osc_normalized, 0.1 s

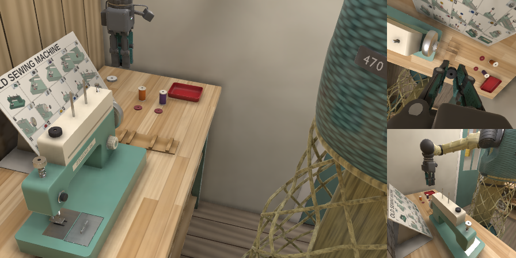R 378 -607 284, 0 0 -100, -54 -84 0, 22. Base. Camera 634 266 694, -41 -70 -58, -89 45 9

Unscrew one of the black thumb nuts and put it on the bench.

[-0.024, -0.034, -0.030, 0.004, 0.006, -0.106, 0.79, 0.000, 0.000, 0.000]
